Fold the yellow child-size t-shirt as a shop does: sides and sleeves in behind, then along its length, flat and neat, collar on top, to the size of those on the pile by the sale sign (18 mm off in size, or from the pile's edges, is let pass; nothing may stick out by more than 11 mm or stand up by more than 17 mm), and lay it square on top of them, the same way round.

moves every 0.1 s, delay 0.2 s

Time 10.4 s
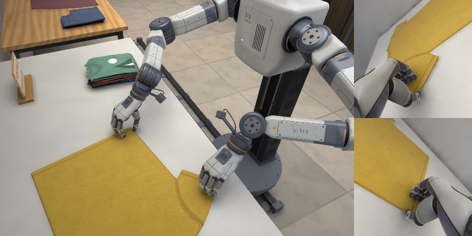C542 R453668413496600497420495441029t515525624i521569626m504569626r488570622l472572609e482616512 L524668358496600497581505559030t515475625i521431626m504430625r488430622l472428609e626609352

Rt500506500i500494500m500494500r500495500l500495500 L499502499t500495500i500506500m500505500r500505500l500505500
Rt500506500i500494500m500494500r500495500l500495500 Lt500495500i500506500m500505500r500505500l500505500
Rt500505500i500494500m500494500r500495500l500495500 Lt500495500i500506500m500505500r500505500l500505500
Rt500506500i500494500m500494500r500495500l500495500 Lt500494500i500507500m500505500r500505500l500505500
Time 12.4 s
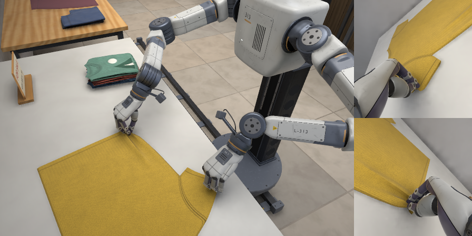C542 R453668413496600497420495441000t514541625i522550625m506550626r488547622l472549609e482616513 L524668358496600497581505559000t513450622i521456623m505450625r488453622l473451609e626609352

hold
hold
R500500500 L500499500
R500497501 L500496500
R500494502e498495502 L500493501
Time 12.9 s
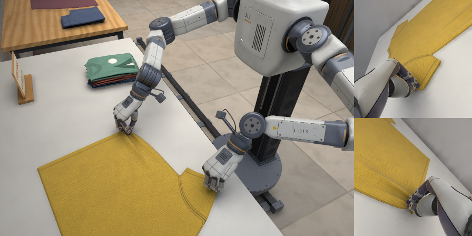C542 R453668413496600497420495441000t514541625i522549625m506550626r488547622l472549609e482616513 L524668358496600497581505559000t513450622i521456624m505449625r488453622l473451609e626609352

R501491503e497493503 L501491503m500513493
R503492504e497494505 L503492504
R504494505 L504494505
R504496507 L504496507
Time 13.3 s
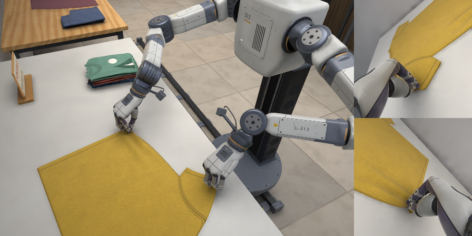C542 R454665414496600497420495441000t514541625i522549625m506550626r488547622l472549609e481614514 L525665359496600497581505559000t513450622i521455624m508447627r488453622l473451609e627608352

R504497509 L504498509
R504498509 L504499509
R504499507 L504499507
L502500504t503493497i499502498m496507496r500496500l500496500
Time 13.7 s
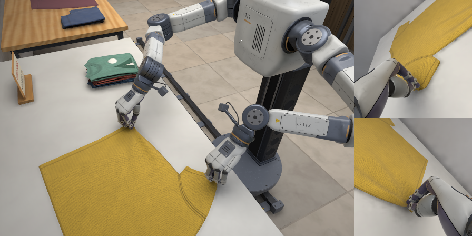C542 R455664417496600497420495441000t514541625i522549625m506550626r488547622l472549609e480613517 L526664362496600497581505559000t513449621i521455624m508446627r488453622l473451609e627608352

hold
Lt505481490i498509495m498511494
Lt507476487i498512494m501512494
Lt505482490i500509497m501510496
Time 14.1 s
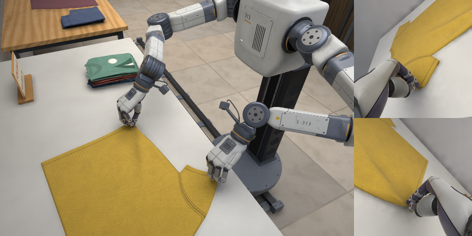C542 R456664418496600497420495441000t514541625i522548625m506550626r488547622l472549609e480613519 L527664364496600497581505559000t512449621i521455623m504447626r488449622l473447609e628607352

Lt503491495i501503499m500507497
Lt500501499i500497501m499504498
Lt499508502i498494502m499501500
Lt500505502i500495502m500501500
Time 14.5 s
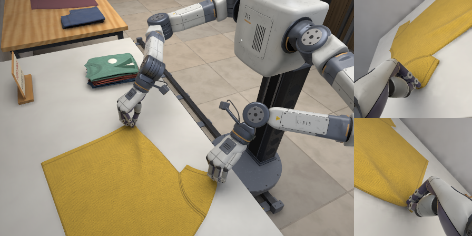C542 R456664418496600497420495441000t514541625i522548625m506550626r488547622l472549609e480613518 L527664364496600497581505559000t513450621i524455624m503448626r488449622l473447609e628607352

Lt500503501
Lt500503501
Lt500504501i501497501
hold
Lm500501500
Lt499504501i502497501
hold
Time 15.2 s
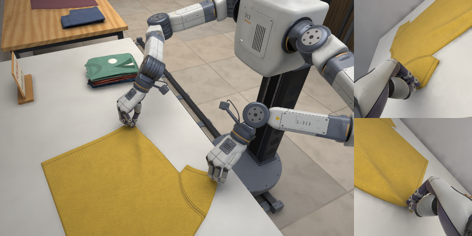C542 R456664418496600497420495441000t514541625i522548625m506550626r488547622l472549609e480613518 L527664364496600497581505559000t512452621i524453625m503448627r488449622l473447609e628607352

Li502496501
Lt499503500
hold
Li501496501
R502500502 L501500502
R503500505 L503500504501500499500
R505500508 L505500507501500498500
R506500511 L506500510502500497500i502495501
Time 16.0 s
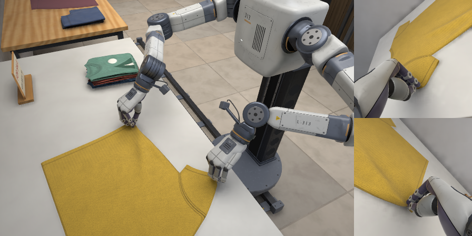C542 R456664419496600497420495441000t514541625i522548625m506550626r488547622l472549609e480613519 L527664364496600497581505559000t512453621i523454624m503448627r488449622l473447609e628607352

R507501513 L506500512502500497500t499502500
R508501513 L507500513502500496500
R509500514 L508500514503500496500t498502500i502495501e498497499
R509500515 L508500515503500496500
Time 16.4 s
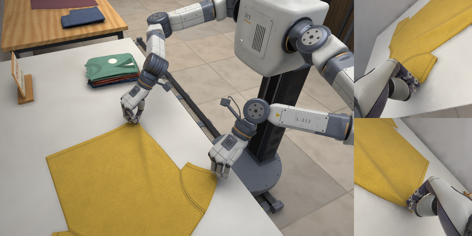C542 R459664424496600497420495441000t514541624i522548625m506550626r488547622l472549609e479614523 L530664369500600500581500559000t512453620i523454624m503448627r488449622l473447609e628607352

R510500516 L509500515503500496500
R510501516 L509501516503500496500
R510501517 L509501516503500496500
R510501516e499498515 L508500515503500496500
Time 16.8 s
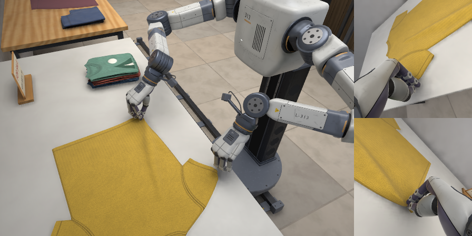C542 R463664431496600497420495441000t514542624i522549625m506550626r488547622l472549609e479615531 L534664376506600505580492559000t511454620i523454624m503448627r488449622l473447609e627607352

R509500515 L508500515503500496500
R508500515 L508500514503500496500
R509501514 L508501513503500496500
R508500512 L507500511502500496500
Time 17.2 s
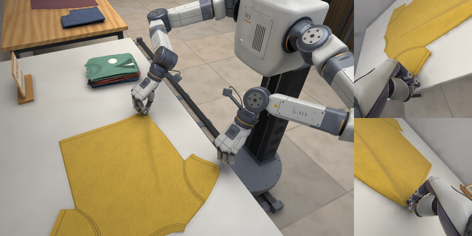C542 R467664437496600497420495441000t514542624i522549625m506550626r488547622l472549609e479615537 L538664382512599509580485559000t511454620i523454624m503448627r488449622l473447609e625608352

R506500510 L506500510502500497500
R505500509 L504500509502500498500
R503500506 L503500506m500501499
L501500502501500499500
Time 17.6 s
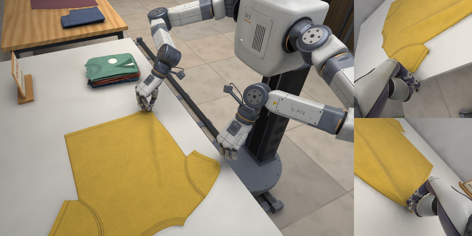C542 R470664442496600497420495441000t514542624i522549625m506550626r488547622l472549609e479615540 L541664386516598512579481558000t511454620i523454624m503448627r488449622l473447609e625608352

Lt499502501
hold
R500500500
Li503494502
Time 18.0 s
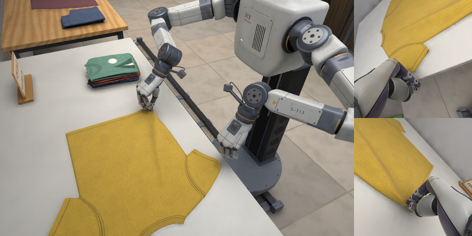C542 R471664443496600497420495441000t514542624i522549625m506550626r488547622l472549609e479615542 L541664387517598513579479558000t511454620i523454624m502448626r488449622l473447609e624609352

L499498500499501501500t499509502i503489504m500494501r500494500l499494501
L497496499t499521502i504480504m499484501r500489500l499484501
L496494498499501502500t498526502i500476502m500481501r500478501l500481500
L495493497498502503500t500519500i499484500m501486499r500483500l501485499
L494492497498502503500t501510501i498489499m501491499r500490499
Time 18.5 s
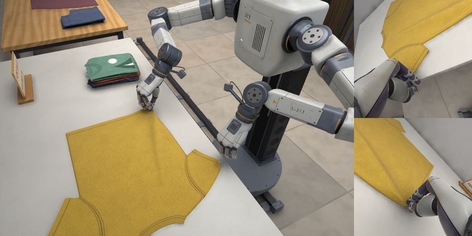C542 R471664443496600497420495441000t514542624i522549625m506550626r488547622l472549609e479615542 L540663387516598512579480558005t511462622i526444627m502442627r488444622l472440610e624609352

L492492497498502503500t502503501i498496499m501496499r500497499l500496499
L491494496497502503500t502500501i498498499
L491495495497503504500t502499500i497500499
L490497494497503504500t502499500
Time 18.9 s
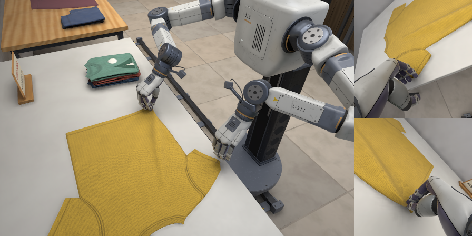C542 R471664443496600497420495441000t514542624i522549625m506550626r488547622l472549609e479615542 L537660386512599508582486556040t511481624i524426627m503426626r487427622l472425609e623608352

L489499493498503504500m500501499
L487501494498503505500
L487501493497503505500t501500501i500501500
L487502493497503504500
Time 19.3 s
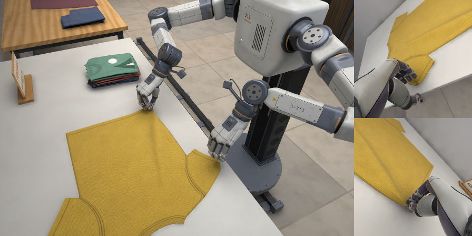C542 R471664443496600497420495441000t514542624i522548625m506550626r488547622l472549609e479615542 L532659383506600504585492552039t513480624i522426626m503427626r487427622l472424609e623609352

L487502493498503504500t501499500i499501499m501500500
L488502494498503504500t501499500
L490503496498503504500
L491508496
